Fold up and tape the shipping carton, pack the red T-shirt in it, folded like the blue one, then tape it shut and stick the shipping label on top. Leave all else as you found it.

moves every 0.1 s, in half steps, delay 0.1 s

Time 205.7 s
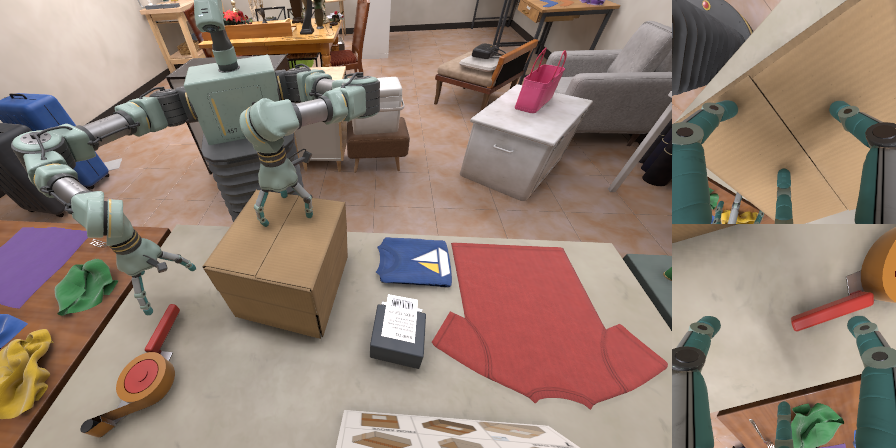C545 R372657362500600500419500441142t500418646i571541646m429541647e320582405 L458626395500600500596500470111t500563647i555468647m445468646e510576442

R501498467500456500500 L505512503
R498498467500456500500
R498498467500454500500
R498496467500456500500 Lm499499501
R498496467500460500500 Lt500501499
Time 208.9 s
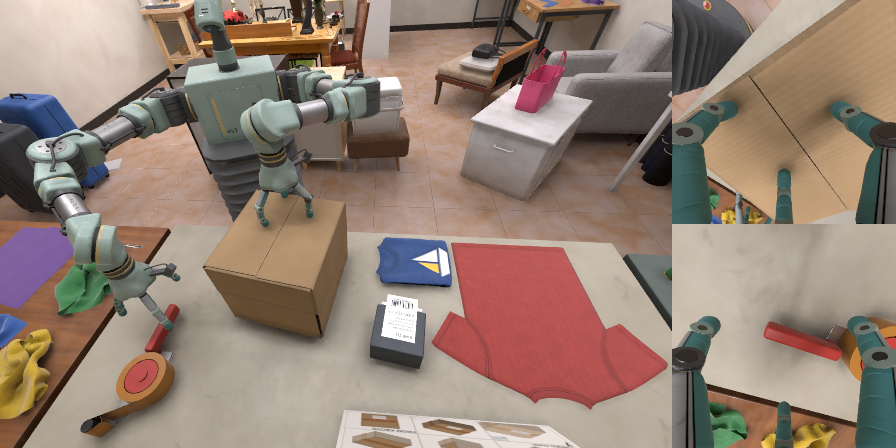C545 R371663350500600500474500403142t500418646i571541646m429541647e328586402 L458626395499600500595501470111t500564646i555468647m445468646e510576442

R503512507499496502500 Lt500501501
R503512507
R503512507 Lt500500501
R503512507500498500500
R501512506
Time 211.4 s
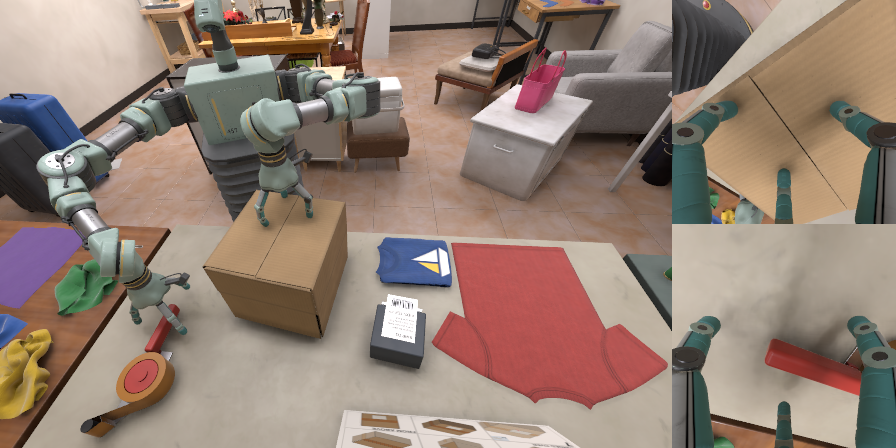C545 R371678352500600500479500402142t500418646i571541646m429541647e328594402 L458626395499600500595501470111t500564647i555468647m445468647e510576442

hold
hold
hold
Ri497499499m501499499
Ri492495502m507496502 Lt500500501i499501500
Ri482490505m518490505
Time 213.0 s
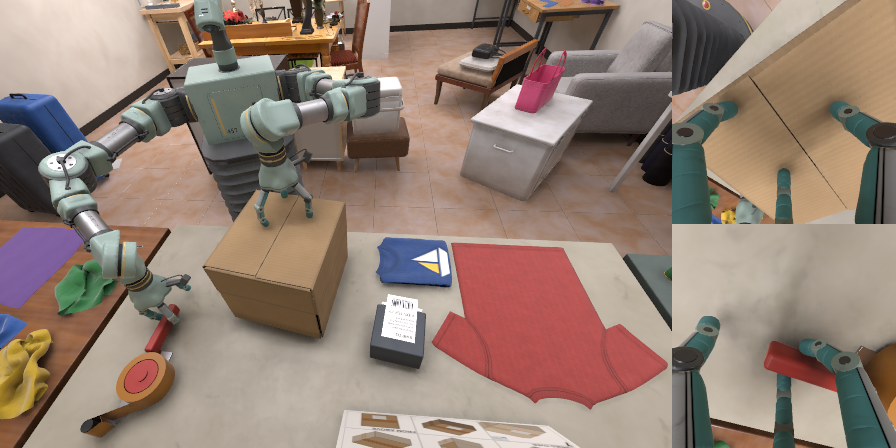C545 R371679352500600500479500402073t500417646i523513650m478513651e328595402 L458626395499600500595501470111t500563647i555468647m445468647e510576442

Ri488493498m512493497
Ri488493497m512494497
Ri487494496m513494496 Lm502501500
Lt500500499
Ri487498496m513498496
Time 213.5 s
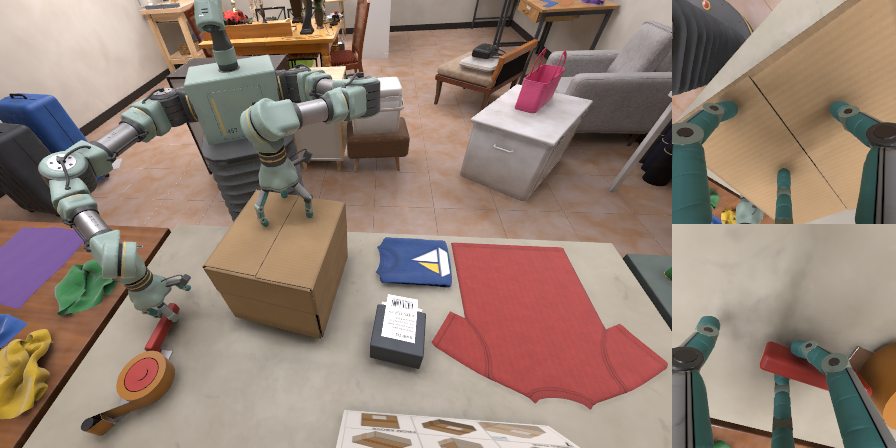C545 R371679352500600499479500402063t500418646i518507651m484506650e328595401 L458626395499600500595501470111t500563647i555468647m445468646e510576442

hold
Li498501500
Lm502501501
R502498504 Lt500499501
R503498507
R502498511
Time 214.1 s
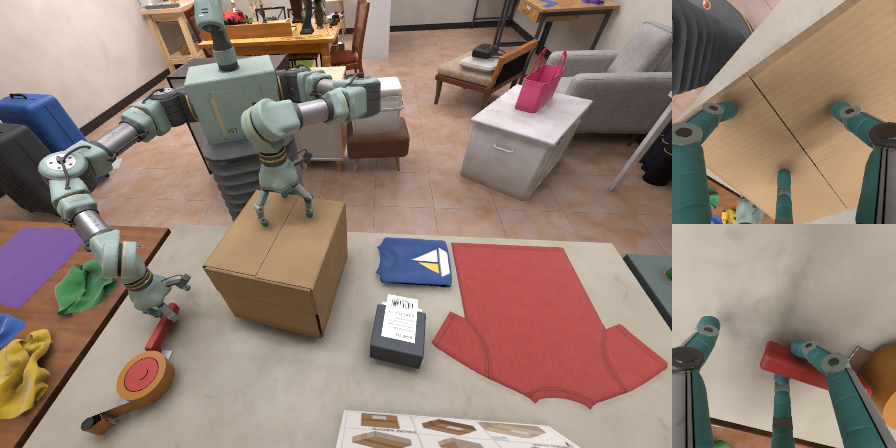C545 R371679352500600500479500402063t500418646i518507651m485506650e328595402 L458626395499600500595501470111t500564646i555468646m445468646e510576442

R503498517
R506498523
R507498532502502501500
R509498537
R508498542500502500500 Li498502501
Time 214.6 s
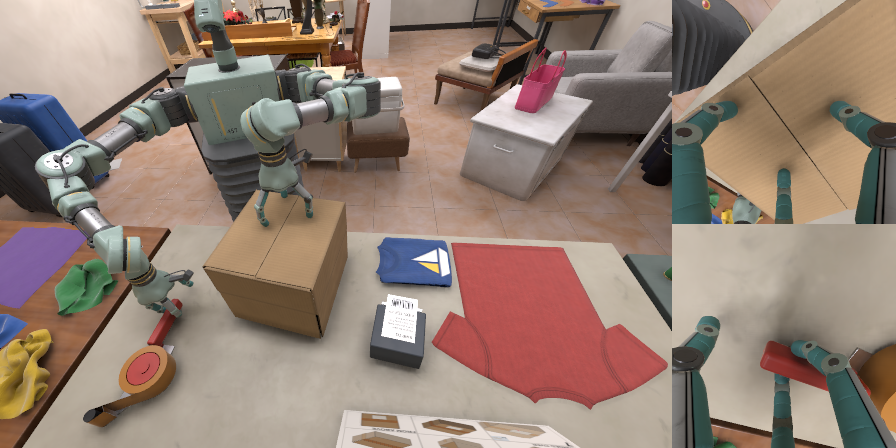C545 R372679357500600500478500402063t500418646i518508651m485506650e325594402 L458626395499600500595501470111t500564647i555468646m445468647e510576442

R508498544500502500500
R509498547
R510498546500502500500
R510498546 Lm503501501
R510500546500502500500
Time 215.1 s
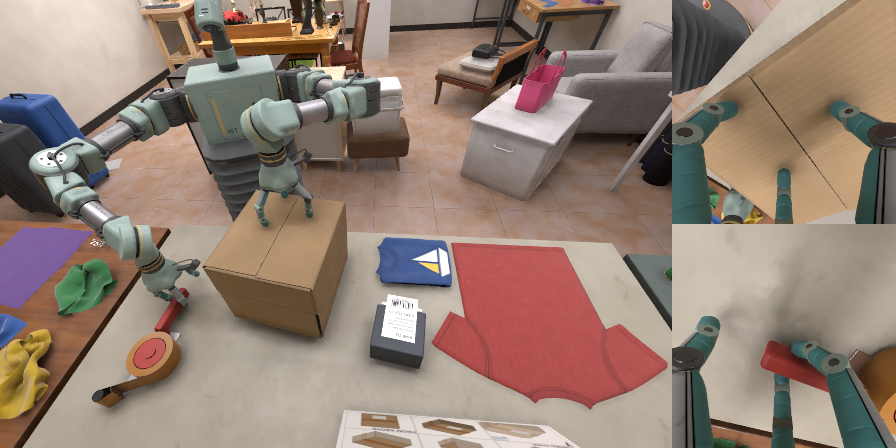C545 R374679366500600500477500403063t500418646i518508651m485506650e322594404 L458626395499600500595501470111t500564647i555468647m445468647e510576442

R510500546
R509498547502502501500
R509498547
R509500547500502500500 Li497502501
R509500547500502500500
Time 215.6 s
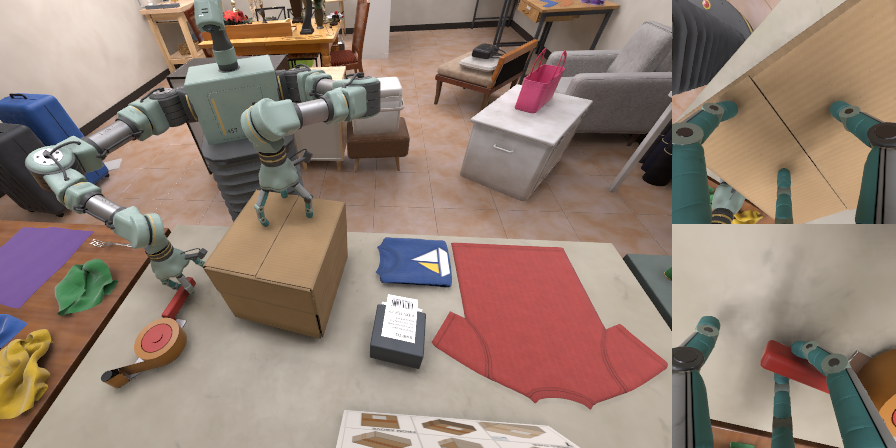C545 R375679375500600500476500403063t500418646i518508651m485506650e319593405 L458626395499600500595501470111t500564647i555468647m445468647e510576442

R508500544500502500500
R508500542 Lm503501500
R509498537500502500500
R507500532
R506500526
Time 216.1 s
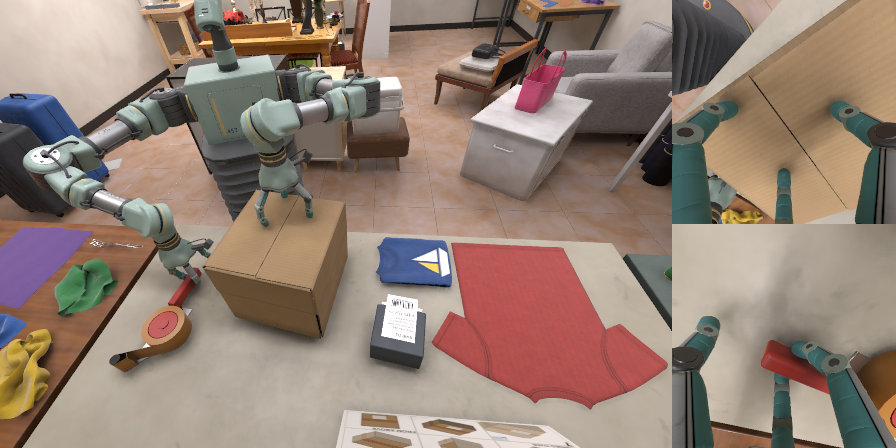C545 R377679384500600499474499403063t500418646i518508651m485506650e317593406 L458626395499600500595501470111t500564647i555468647m445468646e510576442

R505500518
hold
Lt500498500
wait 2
Ri493498498m506499498
Ri500499500m501500500
Rt500498500i501501500m499501500
Rt500497499i502501499m498502499 Lt500498501
Rt500496499i503502499m497502499 Li497502500
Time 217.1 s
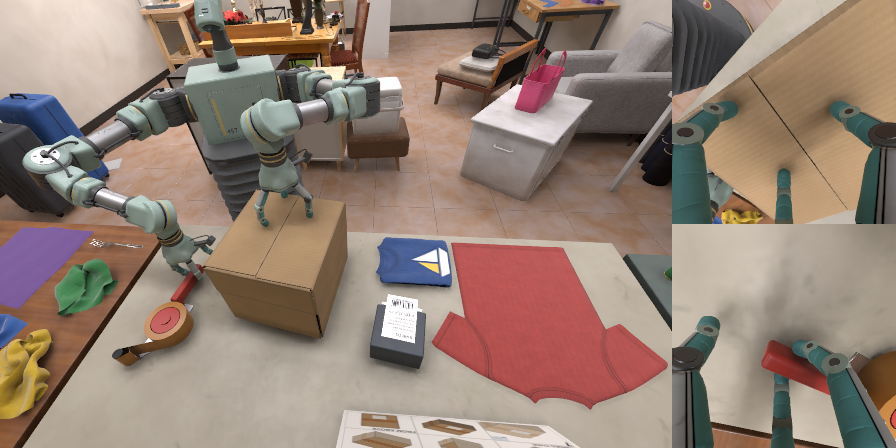C545 R377679386500600499474499403066t500416646i520509652m483506651e316593406 L458626395499600500595501470111t500564646i555468647m445468646e510576442

R502498501t500496499i507505498m492506498 Lm503502501
Rt500499500i518512496m481513497
Rt500501501i528518496m470520497
Rt500504502i537523497m461524498
Ri533520499m465521499
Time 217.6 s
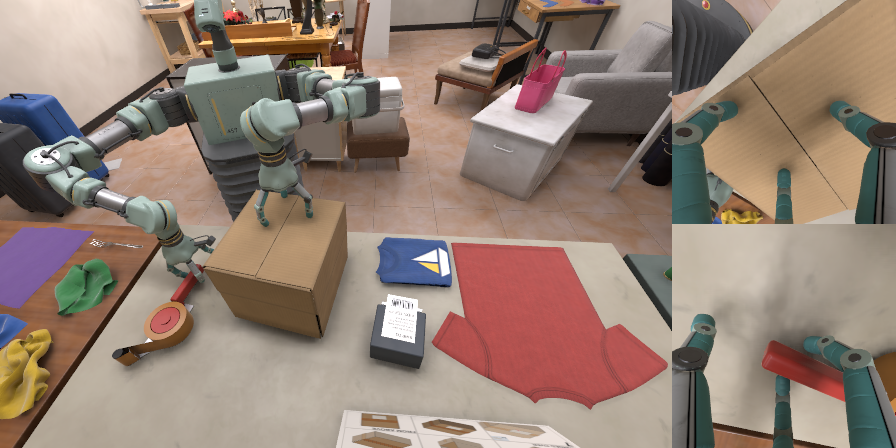C545 R377680386500600499474499403102t500414646i540523648m461521648e316593406 L458626395499600500595501470111t500564647i555468646m445468647e510576442

Ri524514499m476515499 Lt500498500
Rt500501500i513508499m487509499
R502494501i505503499m494504499
R502490501t500501500 Li497502501
R502482501
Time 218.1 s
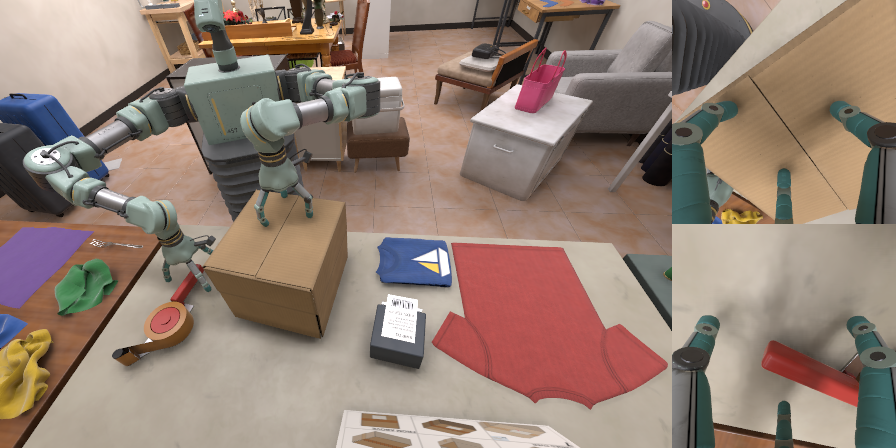C545 R377680386500600499474499403142t500417647i571541647m429541647e316593406 L458626395499600500595501470111t500564647i555468646m445468647e510576442

R502472501t500501500
R501460498
R501448496
R501446491
R501450488502502501500
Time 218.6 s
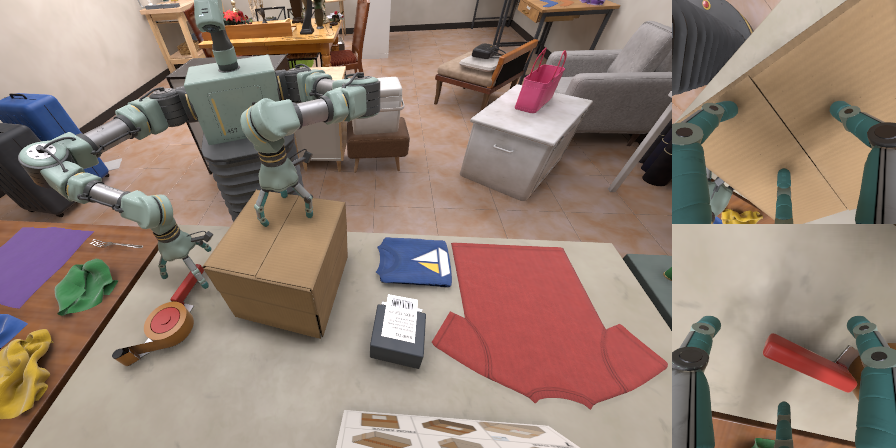C545 R377673386500600499474499403142t500418647i571541647m429541647e316590407 L458626395499600500595501470111t500564647i555468646m445468647e510576442

R499458480 Li497502501
R500466471
R501472460
R504476452500502500500 Lm504502501
R503478442
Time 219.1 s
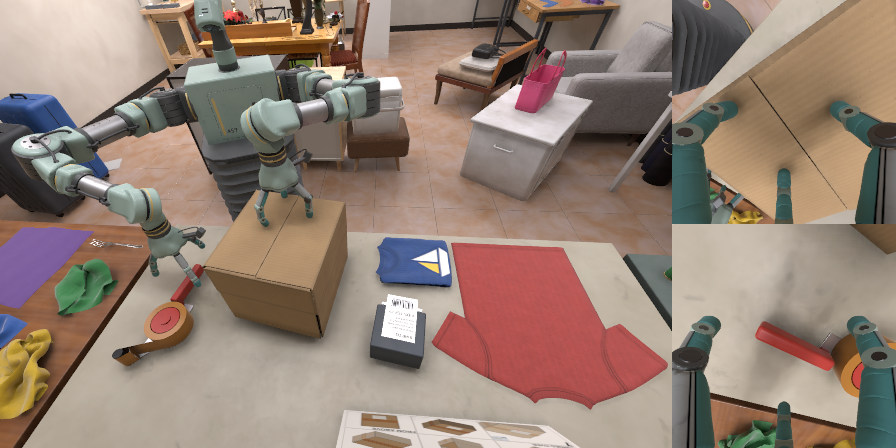C545 R377665381500600500473500404142t500418647i571541647m429541647e316585407 L458626395499600500595501470111t500564647i555468647m445468647e510576442

R504480437
R503484435500502500500
R502490433
R501494435
R497496437
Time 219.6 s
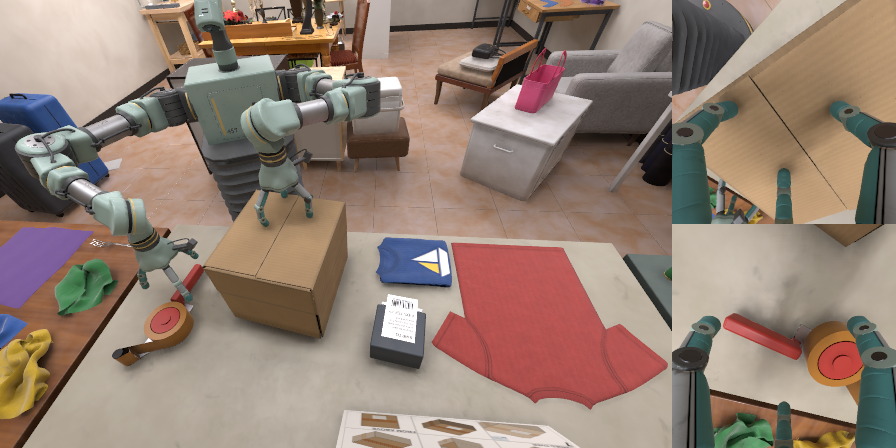C545 R377662367500600501472501404142t500418647i571541647m429541647e322584404 L458626395499600500595501470111t500563647i555468647m445468647e510576442

R496498442
R497500444
R498502453
R498504460
R499504470
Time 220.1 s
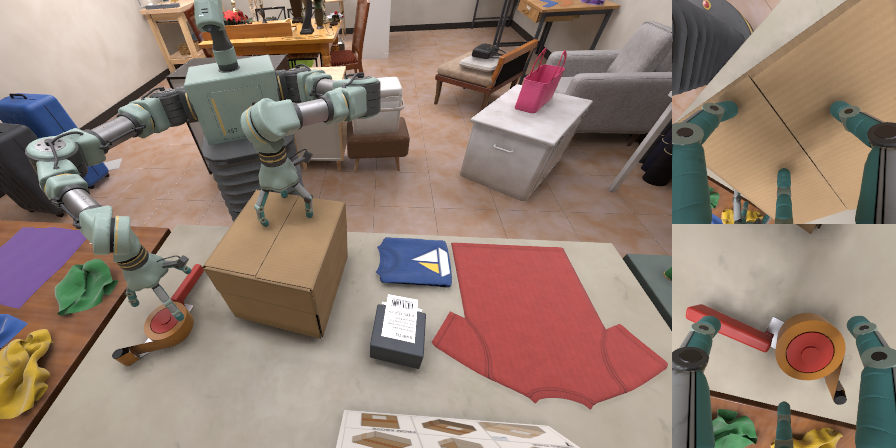C545 R377662354500600501471501404142t500418647i571541647m429541647e329585402 L458626395499600500595501470111t500563647i555468647m445468647e510576442

R500502478
R501500488
hold
Lm504502500
hold
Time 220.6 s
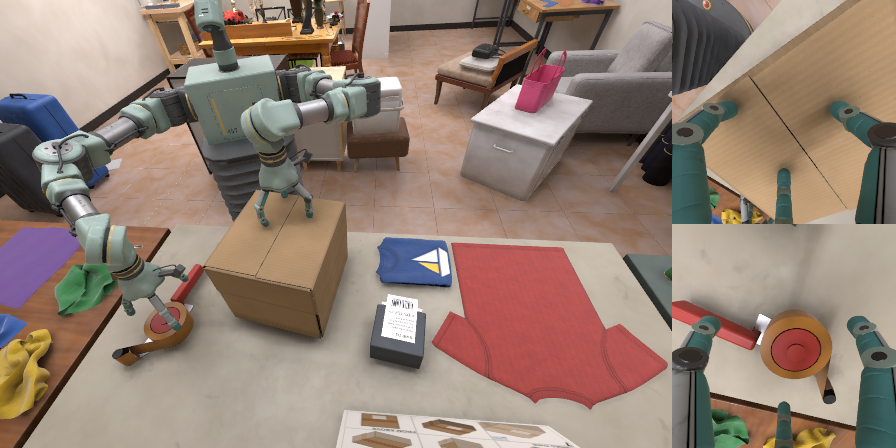C545 R376663349500600500472500404142t500418647i571541647m429541647e332586400 L458626395499600500595501470111t500563647i555468647m446468646e510576442

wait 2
Lm503502501
R500498500499502502500
R499498497
R499500494500504500500
R497500491500506500500
R497502491500508500500
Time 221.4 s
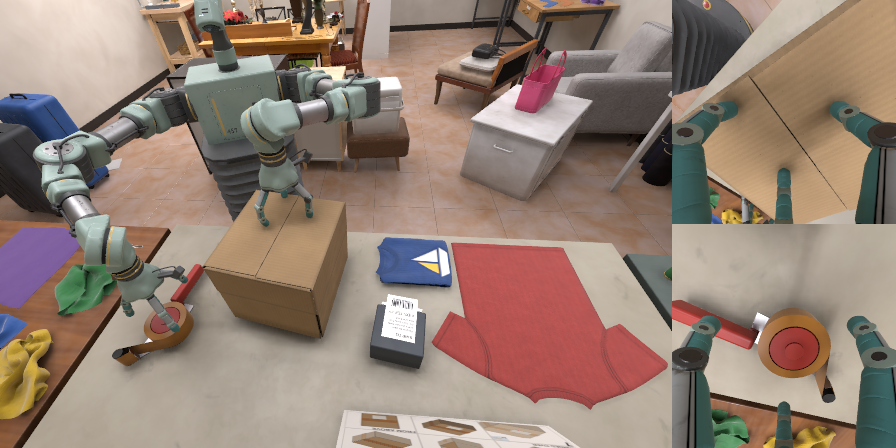C545 R376663348500600500470500405142t500418647i571541647m429541647e333587400 L458626395499600500595501470110t500563647i555468647m445468647e510576442

R497504491
R497506493500506500500 Lm502501501
R497508493500506500500
R497508493500508500500
R497510493
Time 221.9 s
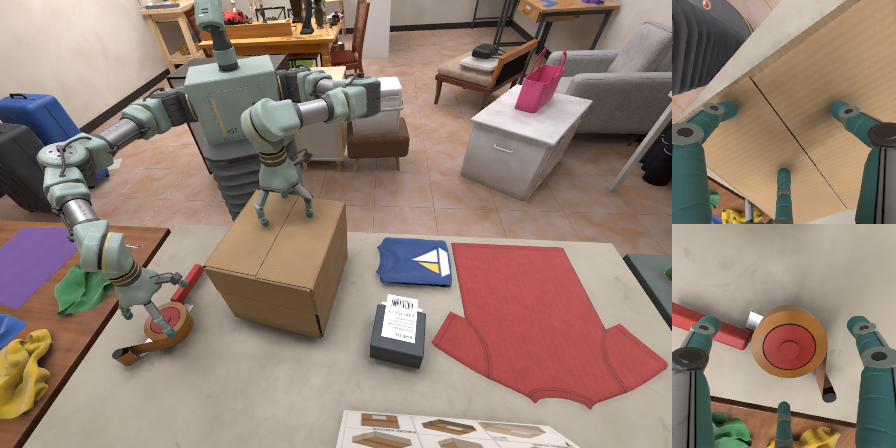C545 R375665346500600500465500406142t500418647i571541647m429541647e334588400 L458626395499600500595501470110t500563647i555468647m445468647e510576442

R498510496499506502500
R499510497499506502500
R499510497499506502500
R499512497500506500500
R500512500500506500500
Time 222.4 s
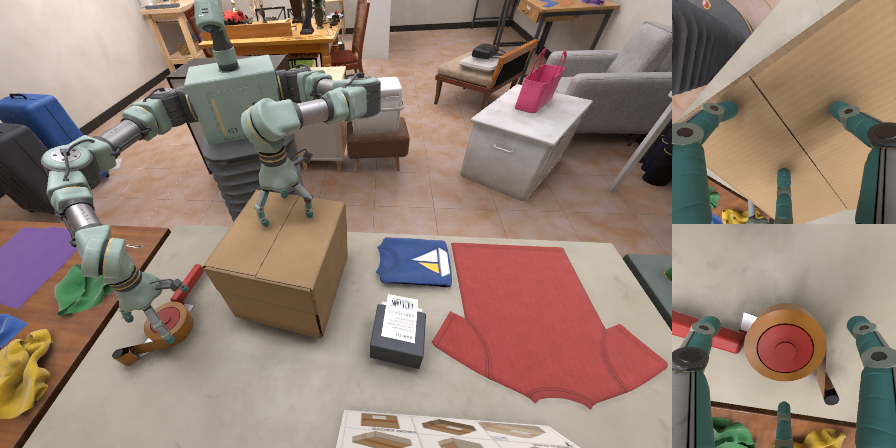C545 R374668345499600500461500408142t500418647i571541647m429541647e336590399 L458626395499600500595501470110t500563647i555468647m446468647e510576442

R500512500
R499512502500504500500
R501512503 Lm501501500
R501512503
R502512501
